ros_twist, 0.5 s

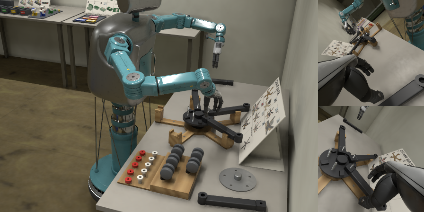R 558 -284 174, 1 0 -100, 46 89 0, 54, tips 16 12 124, 24 81 126, 6 81 125. L 456 431 139, 0 -1 -100, -15 99 -1, 57, tips 15 -11 125, 24 -83 126, 6 -83 126. Base. Camera 751 -1742 941, -26 85 -46, 95 30 2

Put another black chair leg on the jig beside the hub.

right_twist: {linear: {x: -0.142, y: -0.094, z: 0.121}, angular: {x: 0.01, y: 0.00, z: 0.37}}
right_gripper: {position: 0.054}
right_thumb: {thumb_x: 0.000, thumb_y: 0.000, thumb_z: 0.000}
right_index: {index_x: 0.000, index_y: 0.000, index_z: 0.000}
right_middle: {middle_x: 0.000, middle_y: 0.000, middle_z: 0.000}
left_twist: {linear: {x: -0.005, y: 0.052, z: -0.117}, angular: {x: 0.00, y: 0.00, z: -0.08}}
left_gripper: {position: 0.058}
left_thumb: {thumb_x: 0.000, thumb_y: 0.000, thumb_z: 0.000}
left_index: {index_x: 0.000, index_y: 0.000, index_z: 0.000}
left_middle: {middle_x: 0.000, middle_y: 0.000, middle_z: 0.000}
cmd_vel: {linear: {x: 0.000, y: 0.000}, angular: {z: 0.000}}
